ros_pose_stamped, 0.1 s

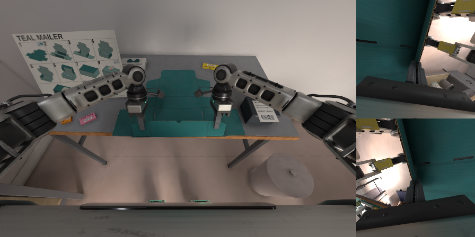R 389 -158 55, -43 0 -90, 90 1 -43, 2. L 387 147 52, -43 0 -90, -90 0 43, 2. Base. Head 0 56. Camera 111 0 520, 56 0 -83, 0 -100 0
right_pose: {position: {x: 0.3893, y: -0.1578, z: 0.0552}, orientation: {x: -0.687, y: -0.692, z: 0.154, w: 0.157}}
right_gripper: {position: 0.0020}
left_pose: {position: {x: 0.3866, y: 0.1471, z: 0.0523}, orientation: {x: 0.691, y: -0.688, z: -0.155, w: 0.156}}
left_gripper: {position: 0.0020}
base: {forward: 0.0000, left: 0.0000, turn_left: 0.000}
head: {pan: -0.002, tilt: 0.978}

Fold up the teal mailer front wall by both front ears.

right_pose: {position: {x: 0.3877, y: -0.1577, z: 0.0504}, orientation: {x: -0.674, y: -0.683, z: 0.202, w: 0.198}}
right_gripper: {position: 0.0010}
left_pose: {position: {x: 0.3850, y: 0.1471, z: 0.0476}, orientation: {x: 0.679, y: -0.677, z: -0.200, w: 0.201}}
left_gripper: {position: 0.0004}
